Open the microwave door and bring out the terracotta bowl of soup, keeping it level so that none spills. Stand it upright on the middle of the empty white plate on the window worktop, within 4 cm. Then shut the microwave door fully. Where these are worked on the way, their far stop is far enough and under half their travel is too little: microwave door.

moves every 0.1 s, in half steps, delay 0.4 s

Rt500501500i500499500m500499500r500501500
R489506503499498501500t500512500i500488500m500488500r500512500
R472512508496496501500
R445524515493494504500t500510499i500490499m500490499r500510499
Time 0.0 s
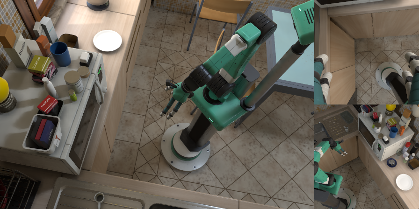C562 R533757382459591497517511598126t518426647i518574647m482574647r482426647e614673427

R421534519489492508500t500506499i500490499m500490499r500510499
R406542525487492513500t500505500i500489500m500489500r500511500
R402542529489494517500t500505500i500488500m500488500r500512500
R399542535493496521500t500507500i500488500m500488500r500512500
R401542533496498524500t500508500i500488500m500488500r500512500
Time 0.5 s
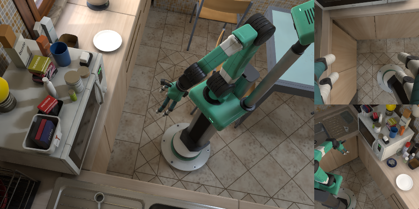C562 R525761384458590492514515598105t518440646i518560647m482560647r482440647e612673424

R421534528498500521500t500509500i500488500m500488500r500512500
R449522519503500514500t500509500i500488500m500488500r500512500
R472512514504502510500t500509500i500489500m500489500r500511500
R477510511503502509500t500509500i500495500m500495500r500505500
R477510508501502507500t500512500i500496500m500496500r500504500
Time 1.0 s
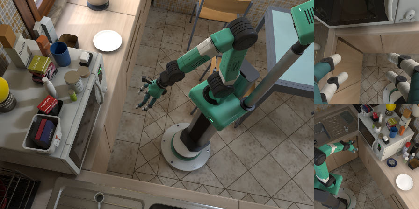C562 R500771391445582484507524597076t518450646i518542647m482542647r482458647e594673417

R477510508501500507500t500501500
R479510510503500509500t500508498i500484496m500484496r500516496
R477510511504502507500t500505500i500499500m500499500r500501500
R472512511504504507500t500513498i500486496m500486496r500514496
R453520518510506513500t500501501i500507502m500507502r500493502
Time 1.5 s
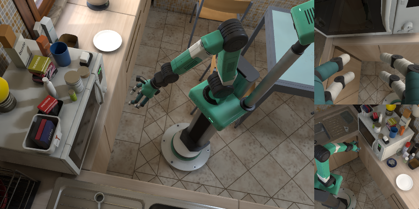C562 R492774394439578486506523597048t518466647i518530647m482530647r482470647e585675416

R438528525517510517500
R426532531522512520500
R426532531525512520500
R439526526522512517500
R455520519518512513500
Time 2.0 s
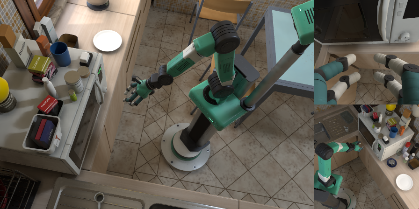C562 R483778398432572491506518598033t518473646i518523646m482523646r482477646e578677415

R474510511513508507500
R490504504
R499500501
hold
hold
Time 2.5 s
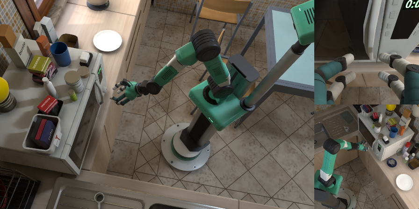C562 R467784405423562511515501599042t518471647i518529647m482529647r482471647e560684410

R487512504500500503500t500505500i500495500m500495500r500505500
R474526508501500504500
R455544514500500506500t500502500i500495499m500495499r500505499
R443552517501500507500t500510497i500484495m500484495r500516495
R445550515t500501500i500499500m500499500r500501500
R452542511500500503500i500504501m500504501r500496501
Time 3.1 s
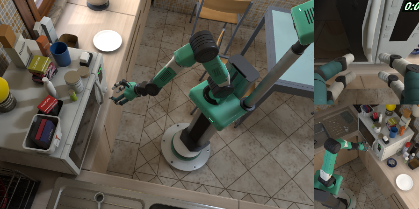C562 R466785406422561513516500599040t518472647i518528647m482528647r482472647e558686409

R462530507500500503500i500507502m500507502r500493502
R472520505
R486510503
hold
R500500500
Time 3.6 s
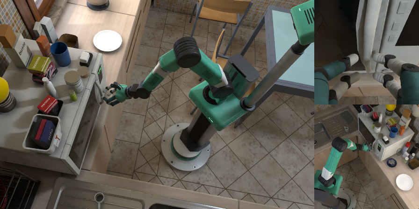C562 R454796409420558513516500599024t518479646i518519645m482519645r482481645e543696408

Rt500505500i500495500m500495500r500505500
hold
Rt500505500i500495500m500495500r500505500
Rt500505500i500495500m500495500r500505500
Rt500505500i500495500m500495500r500505500
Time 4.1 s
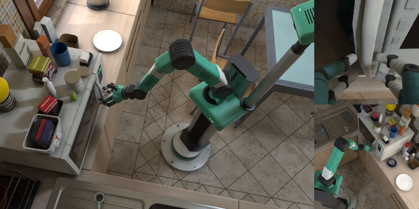C562 R449799410419557513516500599031t518477646i518523646m482523646r482477646e539699409

Rt500505500i500495500m500495500r500505500
Rt500505500i500495500m500495500r500505500
Rt500505500i500495500m500495500r500505500
Rt500501500i500499500m500495500r500505500
Rt500499500m500495500r500505500
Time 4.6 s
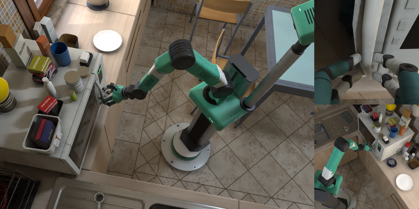C562 R449799410419557513516500599015t518485646i518516647m482516647r482484647e539699409

Rm500498500r500505500
Rt500502499i500498499r500501499
Rt500511495i500485493m500486493r500513493
Rt500518491i500475487m500476486r500523487
Rt500518491i500474486m500474485r500524486
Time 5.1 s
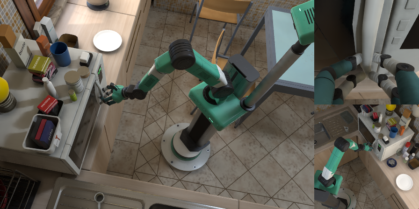C562 R449799410419557513516500599009t518488647i518513647m482510647r482491647e539699409

Rm500473485r500525486
R504500499t500518491i500474486m500472484r500526485
R513500496501504501500i500473486
R526500492500508503500t500520490i500471484m500470482r500528483
R537500489500510503500t500522488i500468481m500467479r500531480
R554498481499514501500t499523487i500467479m500465478r500532479
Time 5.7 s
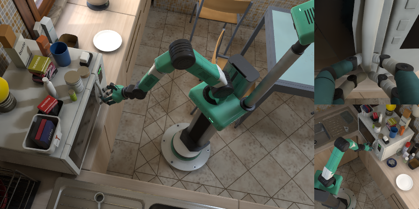C562 R449799410420558513516500599005t519490646i518511646m482510647r482492646e539699409

R570498471500518500500
R582498464501522501500
R588500455500524503500
R591500450500524503500
R591498444500524503500
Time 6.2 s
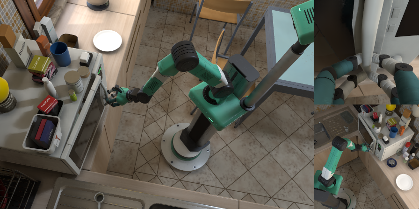C562 R458800407421558520525500597004t519491646i518510646m482509647r482493646e542698405

R587498440503522503500
R583498436503522503500
R581498431501520504500
R578498426501518504500
R573498423501516504500
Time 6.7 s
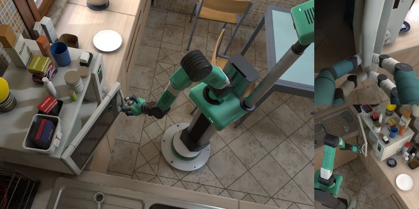C562 R478800397427559534542500591004t519490646i518510646m482509647r482492646e552694391

R569498419501516504500
R564498414501514504500
R562498411503512503500
R557498407503512503500
R552498404503510503500
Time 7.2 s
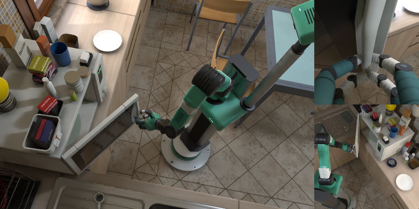C562 R501800378434559548559500581004t519490646i518510646m482509646r482492646e563695375

R546498401503508503500
R540498401504506504500
R535498398504506504500
R529498398504504504500
R523498396504502504500
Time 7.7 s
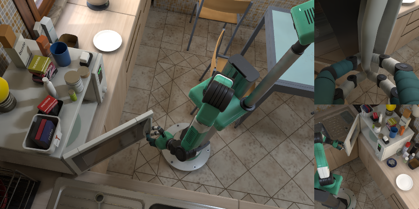C562 R516800356441559555568500573004t520490647i518510646m482507646r482492646e573700361

R518498395504502504500
R512498393
R505498394
R501498401m500470481r500533478
R495498409
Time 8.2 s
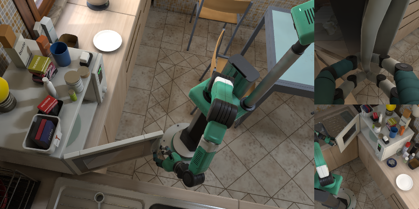C562 R524800333445560558572500569004t520490647i518510646m482506645r482492646e578711348

R498498426m500478486
R498498446
R499498467
hold
R503498497
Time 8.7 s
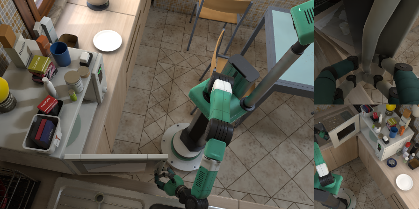C562 R526800305445559559573500568001t520492646i518509646m482499641r482491646e580730335

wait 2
Rt499511494i500483491m500489494r500519491
R503498500t500501500i500499500m500499500r500501500
Rt500498500i500502500m500502500r500498500
Rt500496500i500504500m500505501r500497500
Rt499490499i500510500m500514503r500492499
Rt499489500i500512500m500516505
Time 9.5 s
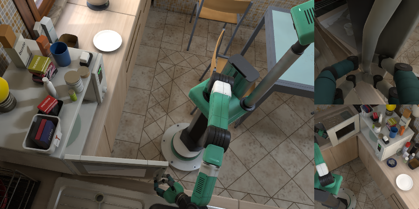C562 R525800299444559559573500569001t520492646i518509646m482499640r482490647e580739332

Rt499493500i500511500m500517505
Rt499498500i500505500m500510503
Ri500501500
Ri500498500m500502501
hold
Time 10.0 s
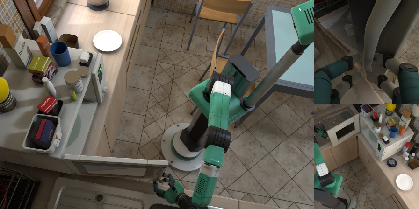C562 R526799299444558559572500569021t519481646i518518646m482510643r482482647e581740331

Ri500498500
hold
R501498499t500496500i500504500m500505500r500495500
R507494493500498500500
R517488486500494500500
R534480480500492500500
R548476478500490500500
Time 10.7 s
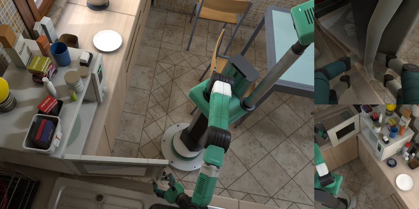C562 R526799299444557559572500569027t518479646i518521646m482520647r482479647e581740331

R568478484500486500500
R581482494499484499500
R582488515499484499500
R576494537499486499500
R560498564500488500500
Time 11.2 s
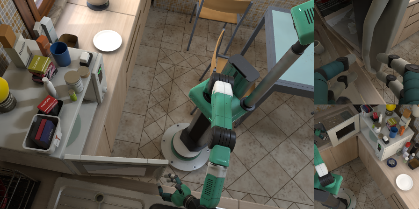C562 R533795295440557556568500574035t518475646i518525646m482525647r482475647e585738331

R546498584500490500500
R525500602500490500500
R502502607500488500500t500494500i500506500m500506500r500494500
R474506604503486500500t500482500i500518500m500518500r500482500
R451508599503486500500t500471500i500529500m500529500r500471500
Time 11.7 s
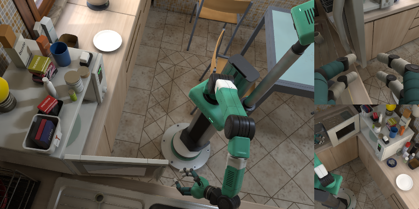C562 R552793304433558547557500582035t518475646i518525646m482525647r482475647e598720337

R431508587501484501500t500466500i500535500m500535500r500465500
R417508579501484501500t500470500i500532500m500532499r500468499
R410510569503482503500
R403512561503482503500i500509499
R401514556501482504500t500497500m500503500
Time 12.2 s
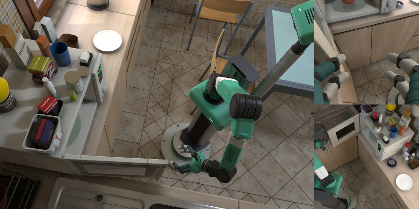C562 R547795329427557538547500588081t518451647i518548647m482547648r482452648e599702351

R398514556501482504500
R398516553503482506500t500500499
R398516550501482507500t500501500
R398516550501482507500
R398516550500484508500
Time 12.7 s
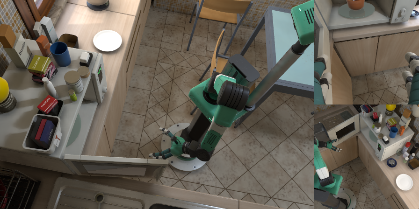C562 R525797344421555528534500594126t518426647i518574647m482574646r482426646e586696360

R396516549501484510500
R395518547501482510500
R394518546501482510500
R395518547501484510500
R392520544500484511500
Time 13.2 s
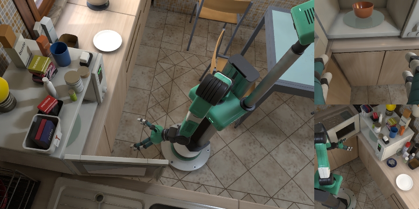C562 R499801357415550517519500598126t518426647i518574647m482574647r482426646e567698367

R392520542500484511500
R389520539500486511500
R389518536499486510500
R388520532499486510500
R388520529500488511500
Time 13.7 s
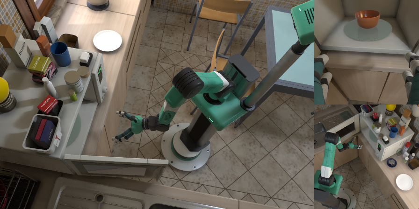C562 R469806370410543503504500600126t518426647i518574647m482574647r482426646e546706378

R385522523500490511500
R387520516500492511500
R392518510499492510500
R402516503499494510500
R422512498
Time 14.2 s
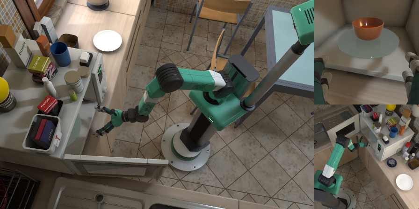C562 R441812378407535493493500600126t518426647i518574647m482574647r482426646e528718391

R446508494500498506500
R470502496499500504500
hold
hold
hold
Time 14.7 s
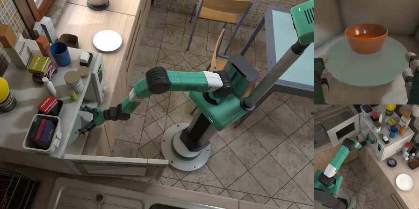C562 R418816380405529489488500599126t518426647i518574647m482574647r482426646e518734397

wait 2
Rt500495497i500505498m500505498r500495498
Rt500486492i500514493m500514493r500486493
Rt500478485i500522486m500522486r500477486
Rt500479484i500522485m500522485r500477485
Rt500487488i500515488m500515488
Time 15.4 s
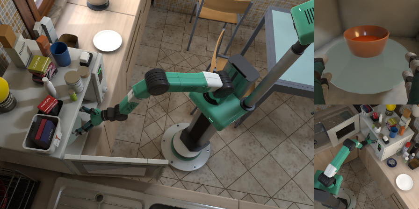C562 R415816379405528489488500599126t518426647i518574646m482574647r482426646e517737397

hold
Rm500503497
Ri500503498r500499499
R499500499
R484502496500502500500
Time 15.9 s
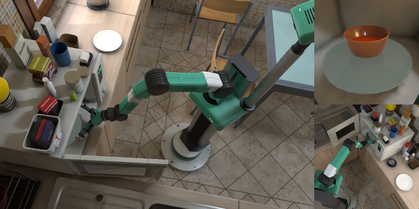C562 R415816379405528489488500599126t518401629i518599631m482599631r482400631e517737397

R466506494501504499500
R445510490500506497500
R429510488500508497500
R419510489
R418508491500506500500t500507506i500493505m500493504r500507504
R422508495500504500500t500512510i500486509m500487508r500513508
